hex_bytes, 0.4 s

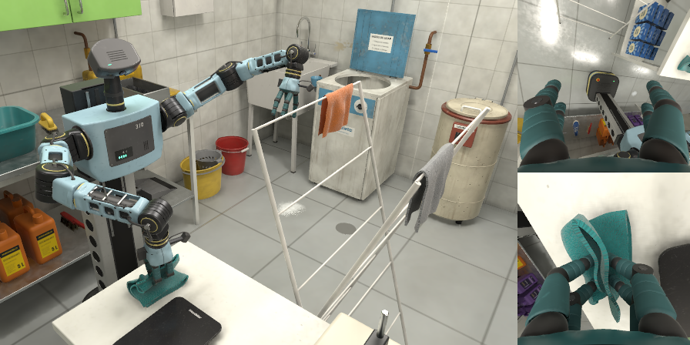R -262 799 867, -9 99 13, 55 16 -82, 2, tips 18 -13 130, 19 6 131, -19 13 132, -19 -7 132. L 108 546 1483, -19 94 -28, -40 -33 -85, 112, tips 19 66 131, 19 -66 131, -19 -66 131, -19 66 131. Camera 1701, 1 48 88, 100 -2 0

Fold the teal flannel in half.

7FE7F88047F57F8800FFF800800800800800800800800800800800800800800800800800800000800800800800800800800800800800800800
